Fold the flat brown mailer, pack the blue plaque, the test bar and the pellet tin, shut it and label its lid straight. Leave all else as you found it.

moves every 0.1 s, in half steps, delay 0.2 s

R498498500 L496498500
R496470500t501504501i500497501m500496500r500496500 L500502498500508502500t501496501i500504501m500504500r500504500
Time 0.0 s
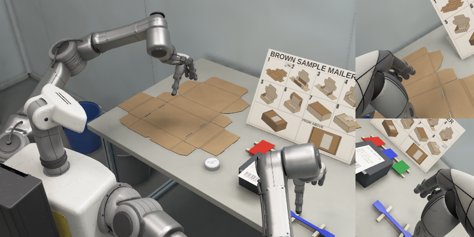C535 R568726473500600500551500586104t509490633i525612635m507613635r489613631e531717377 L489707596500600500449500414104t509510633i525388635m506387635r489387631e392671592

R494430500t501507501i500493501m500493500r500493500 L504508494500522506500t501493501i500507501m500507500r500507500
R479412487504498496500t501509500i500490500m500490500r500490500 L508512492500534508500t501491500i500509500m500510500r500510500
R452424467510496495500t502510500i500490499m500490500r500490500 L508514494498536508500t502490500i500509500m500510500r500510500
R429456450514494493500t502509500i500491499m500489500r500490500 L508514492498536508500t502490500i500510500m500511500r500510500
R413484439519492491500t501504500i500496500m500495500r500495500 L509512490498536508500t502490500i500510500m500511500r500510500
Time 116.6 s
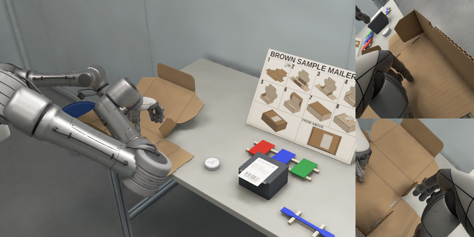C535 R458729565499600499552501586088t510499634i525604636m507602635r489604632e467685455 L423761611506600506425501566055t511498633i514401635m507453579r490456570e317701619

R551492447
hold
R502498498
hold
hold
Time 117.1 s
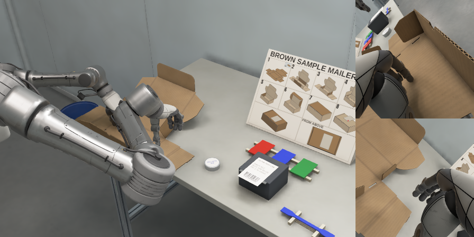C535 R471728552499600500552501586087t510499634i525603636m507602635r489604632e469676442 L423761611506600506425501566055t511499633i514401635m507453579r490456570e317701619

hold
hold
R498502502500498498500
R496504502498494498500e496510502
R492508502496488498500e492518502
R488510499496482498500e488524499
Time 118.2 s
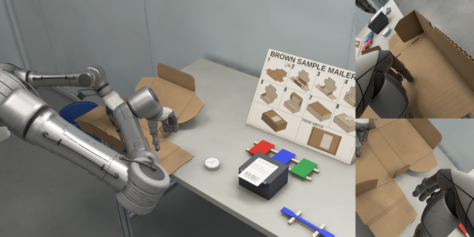C535 R468731552503600496533503594087t510499634i525603636m507602635r489604632e465682442 L423761611506600506425501566055t511499633i514401635m507453579r490456570e317701619

R482524493500456492500e454554492
R485526489502454492500e449558489
R485528487507454490500e443558487
R487528483511454487500e437558485
R491528481513454485500e431556484
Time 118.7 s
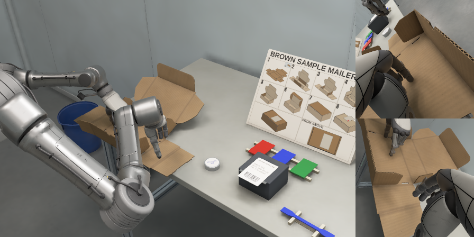C535 R464738550510600499495502600087t510499634i525603636m507602635r489604632e454696440 L423761611506600506425501566055t511499633i514401635m507453579r490456570e317701619

R495528478517454483500e427552484
R497528476519458481500e423548484
R500528472521462479500e421546484
R504528468521466475500e421540484
R506526464521470473500e421534484
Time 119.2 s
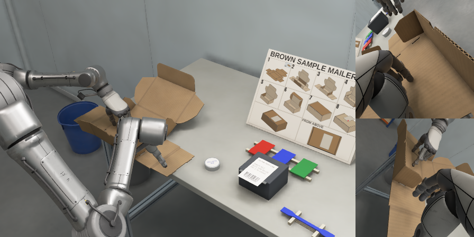C535 R462745545521596520456491589087t510499634i525603636m507602635r489604632e436709435 L423761611506600506425501566055t511499633i514401635m507453579r490456570e317701619

R506524462521474473500e421530484
R506522460521478473500e423526486
R508522458520482471500e427520486
R508520458518486471500e433516486
R508516460515488473500e439512489
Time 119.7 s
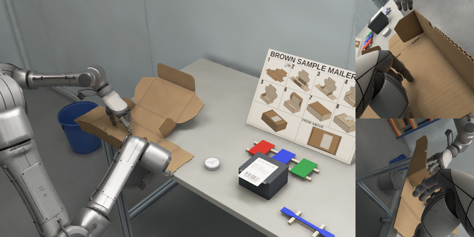C535 R465751536534583545433488574087t510499634i525603636m507602635r489604632e415718430 L423761611506600506425501566055t511499633i514401635m507453579r490456570e317701619

R506514462513492477500e446510491
R504512466511494479500e452506493
R502510472509496482500e460504494
R503506478505498486500e472502496
R503504484502498492500e482502499
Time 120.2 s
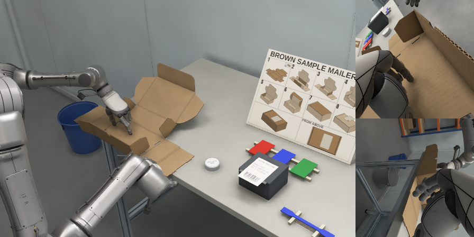C535 R467754527546567558425494566087t510499634i525603636m507602635r489604632e400721427 L423761611506600506425501566055t511499633i514401635m507453579r490456570e317701619

Re492502500
R500500498500500498500
hold
hold
R502526504t500498500i500503500m499503500r500502500
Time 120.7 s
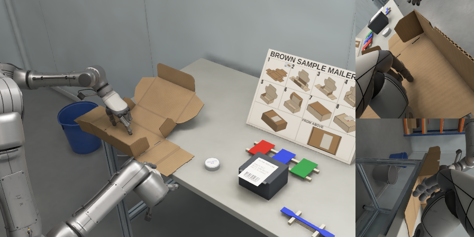C535 R467755524549563560424497565087t510499634i525603636m507602635r489604632e396721426 L423761611506600506425501566055t511499633i514401635m507453579r490456570e317701619

R506554506
R508568508t499495500i500505500m500506500r500506500
R508568508t500498500i500502500m500503500r500503500
R506568506t499496500i500504500m500505500r500504500
R508564506t499495499i500504499m500505500r500505500e505510526
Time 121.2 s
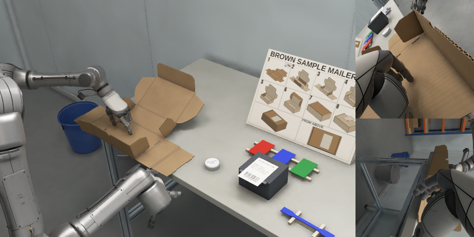C535 R469765525549563560424497565097t509495634i525608636m506607635r489608632e396722428 L423761611506600506425501566055t511499633i514401635m507453579r490456570e317701619

R513540515
R521514523
R524500529i500501500
R524492529
R517468517
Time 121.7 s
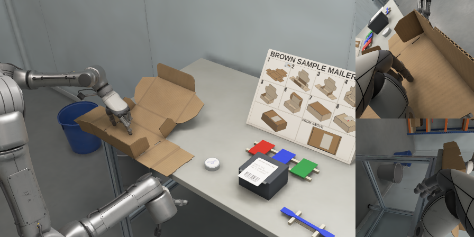C535 R473776529549563560424497565104t509490633i525612635m506613635r488614632e399724434 L423761611506600506425501566055t511499633i514401635m507453579r490456570e317701619

R508442504498500502500
R500426504495496510500e523492491
R495424514491492520500r500499500
R494426530489488525500
R496430542489488527500
